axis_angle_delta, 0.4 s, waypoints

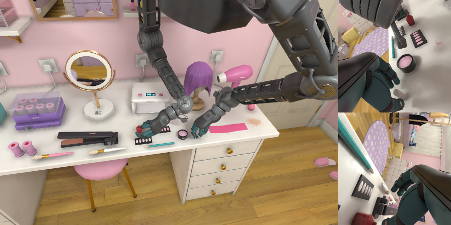R 202 -25 70, 61 -64 -48, 73 68 3, 58, tips 15 11 125, 23 83 126, 6 83 125, -10 41 66. L -39 100 35, 0 0 -100, -100 8 0, 29, tips 15 -25 125, 23 -70 126, 6 -70 125, -10 -40 66. Base. Camera 438 561 730, -40 -63 -66, -86 51 4

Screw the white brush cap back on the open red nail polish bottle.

right position: -3.3 -1.8 -3.4; rotation: -0.25 -0.07 0.97 7.3; thumb: 0.0 0.0 0.0; index: 0.0 0.0 0.0; middle: 0.1 0.0 0.0; ring: 0.0 -0.1 0.1
left position: 0.0 0.0 -0.3; rotation: -0.34 0.91 0.25 0.1; gripper: 1.5; thumb: 0.0 -0.7 0.0; index: 0.0 0.8 0.0; middle: 0.0 0.8 0.0; ring: 0.0 0.0 0.0
base: 0.0 0.0 0.0
